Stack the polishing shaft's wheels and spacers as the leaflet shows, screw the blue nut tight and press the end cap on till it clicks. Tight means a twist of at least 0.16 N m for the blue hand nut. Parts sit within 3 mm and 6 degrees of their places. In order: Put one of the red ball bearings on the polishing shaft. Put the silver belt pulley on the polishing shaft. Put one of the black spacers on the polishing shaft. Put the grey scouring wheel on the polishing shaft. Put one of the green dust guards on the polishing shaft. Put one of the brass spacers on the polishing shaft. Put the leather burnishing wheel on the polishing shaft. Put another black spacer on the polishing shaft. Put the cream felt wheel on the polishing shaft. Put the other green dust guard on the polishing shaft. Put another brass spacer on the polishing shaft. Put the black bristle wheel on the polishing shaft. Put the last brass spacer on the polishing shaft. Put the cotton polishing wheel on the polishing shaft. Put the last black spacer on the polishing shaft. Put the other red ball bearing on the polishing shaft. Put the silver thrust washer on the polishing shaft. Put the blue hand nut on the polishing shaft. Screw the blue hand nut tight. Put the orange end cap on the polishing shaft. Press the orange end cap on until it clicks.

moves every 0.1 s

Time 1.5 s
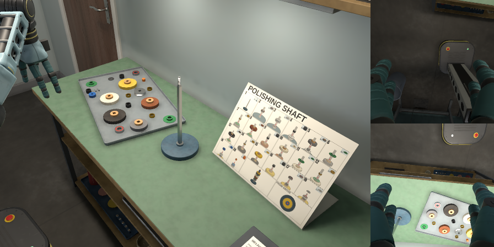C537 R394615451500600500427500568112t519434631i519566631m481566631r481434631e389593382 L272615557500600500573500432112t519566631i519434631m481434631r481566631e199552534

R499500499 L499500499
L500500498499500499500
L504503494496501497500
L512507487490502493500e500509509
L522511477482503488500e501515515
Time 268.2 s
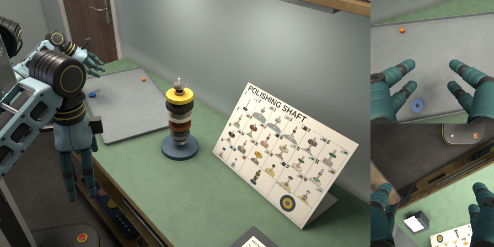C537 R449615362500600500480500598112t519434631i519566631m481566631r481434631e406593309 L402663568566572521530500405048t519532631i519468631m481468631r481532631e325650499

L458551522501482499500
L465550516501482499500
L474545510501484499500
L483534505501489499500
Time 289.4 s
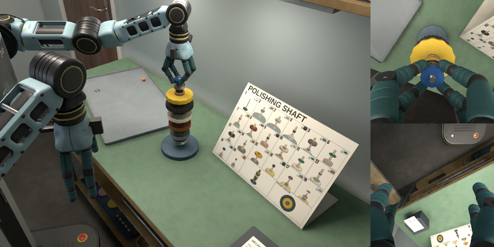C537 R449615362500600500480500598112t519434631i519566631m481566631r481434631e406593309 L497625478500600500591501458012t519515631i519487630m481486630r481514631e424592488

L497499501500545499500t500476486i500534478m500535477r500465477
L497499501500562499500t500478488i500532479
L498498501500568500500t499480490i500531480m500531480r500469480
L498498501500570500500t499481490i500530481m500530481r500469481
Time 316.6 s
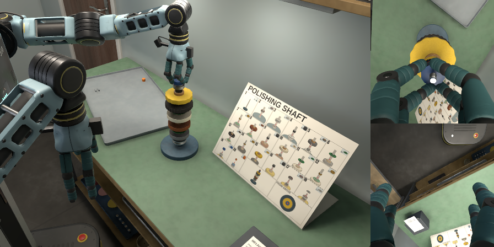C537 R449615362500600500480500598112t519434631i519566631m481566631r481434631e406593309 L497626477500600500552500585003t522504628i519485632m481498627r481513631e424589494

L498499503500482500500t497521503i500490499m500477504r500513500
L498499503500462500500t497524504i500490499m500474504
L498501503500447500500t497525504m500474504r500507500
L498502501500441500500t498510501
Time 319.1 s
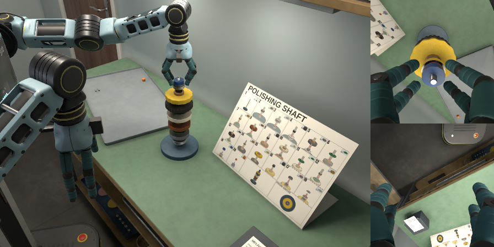C537 R450615362500600500480500598112t519434631i519566631m481566631r481434631e406593309 L497625478500600500400500499036t519526631i519474631m481474631r481526631e424591492

L498477502t500490497i500514496m500514496r500485496
L497475508499499500500t500496499i500506499m500506499r500494499
L496483516498496500500t500490498i500515496m500515496r500485496
L496497532497491500500t500504502i500494502m500494502r500507502
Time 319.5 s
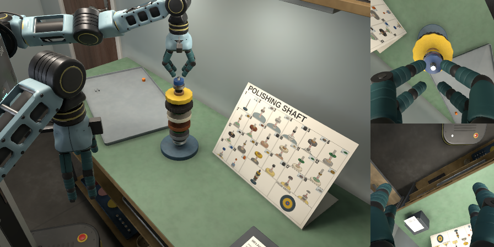C537 R449615362500600500480500598112t519434631i519566631m481566631r481434631e406593309 L497618481500600499400500496015t519517629i519486628m481486628r481514629e424586491

L496508546495487500500e497514533
L494517556494482499500e494522544
Re500499500 L493520560493479499500r500505501e491523544
L492520558493477498500
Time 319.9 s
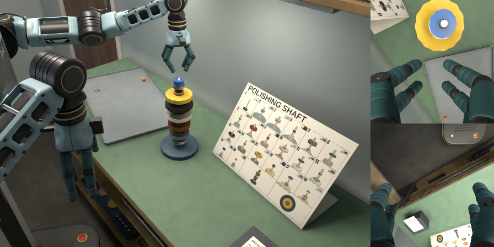C537 R450615362500600500480500598112t519434631i519566631m481566631r481434631e406594309 L496624499502600492403500475030t519523631i519477631m481477631r481523631e422592504

L491517554493477498500
L490516550494477497500
L489516546494477497500
L488515544494476497500
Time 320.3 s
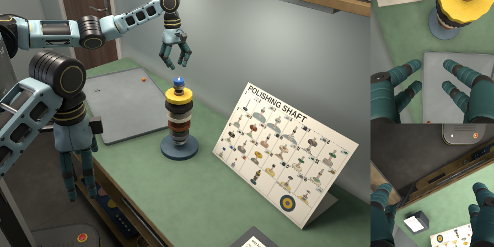C537 R449615362500600500480500598112t519434631i519566631m481566631r481434631e405593309 L493629515509599485413500450030t519523631i519477631m481476631r481524631e417600516

L487515542495476497500
L485514541495476496500
L483514540496477496500
L482514540496476496500
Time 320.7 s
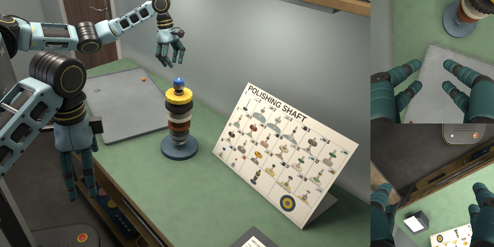C537 R449615362500600500480500598112t519434631i519566631m481566631r481434631e406593309 L489634529518597483431500428030t519523631i519477631m481476631r481524631e410609525

L480515540497476496500
L478516540497476496500
L476516541498476496500
L474516543498477496500
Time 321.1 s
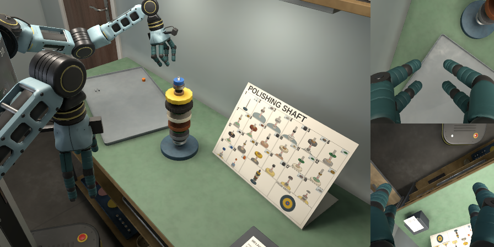C537 R449615362500600500480500598112t519434631i519566631m481566631r481434631e406593309 L482640543527595486454500411030t519523631i519477631m481476631r481524631e400617532

L473517545498476496500
L470519547498476496500
L469520549499476496500
L467521552500476496500
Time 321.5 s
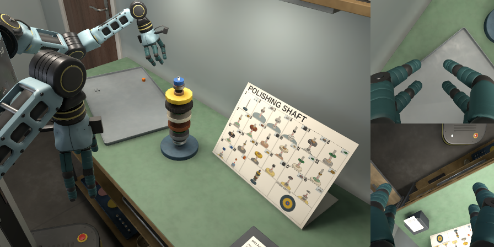C537 R449615362500600500480500598112t519434631i519566631m481566631r481434631e406593309 L472646559535594493481500402031t519523631i519477631m481476631r481524631e388623538

L465523554500477497500
L465525555500477497500e465508511
L465526555500478497500
L466526555501478497500
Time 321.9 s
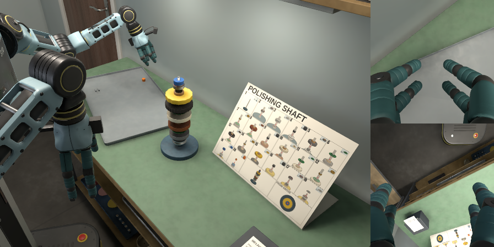C537 R449615362500600500480500598112t519434631i519566631m481566631r481434631e406593309 L462654576539592501504499400031t519523631i519477631m481476631r481524631e376627542

L467528555501478497500
L469530555502478497500
L471533554502479497500
L475535553502478497500
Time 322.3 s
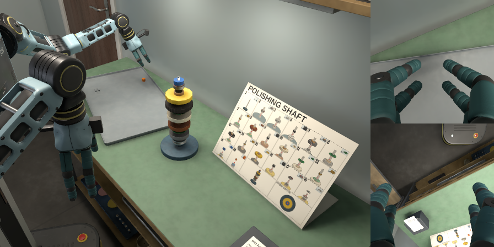C537 R449615362500600500480500598112t519434631i519566631m481566631r481434631e406593309 L451665598540591513532500405031t519523631i519477631m481476631r481524631e370628543

L479538550502477496500
L488539542503476496500
L496538532504477496500
L504532519504480496500
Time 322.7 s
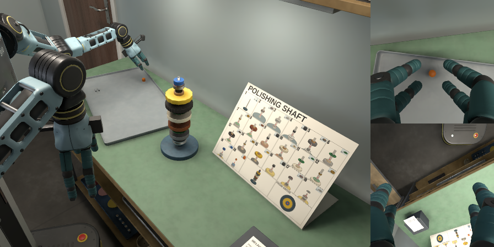C537 R449615362500600500480500598112t519434631i519566631m481566631r481434631e406593309 L447678612539588526556499417031t519523631i519477631m481476631r481524631e372628542

L507525509504485497500
L507515502503491498500
L504506499
hold
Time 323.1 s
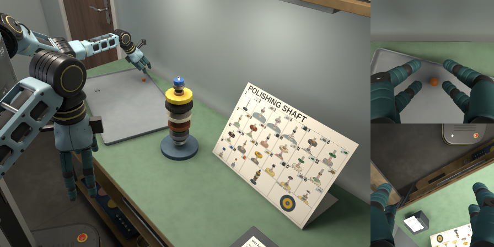C537 R449615362500600500480500598112t519434631i519566631m481566631r481434631e406593309 L449683614538587532565500424031t519523631i519477631m481476631r481524631e375629540

hold
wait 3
L500499499
L501499498
hold
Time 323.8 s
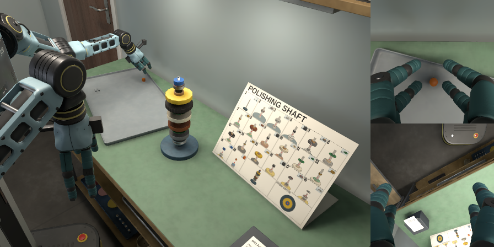C537 R449615362500600500480500598112t519434631i519566631m481566631r481434631e406593309 L449684614538587533565500424031t519523631i519477631m481476631r481524631e375630540

hold
hold
L499507499500497500500
L499516498500494500500
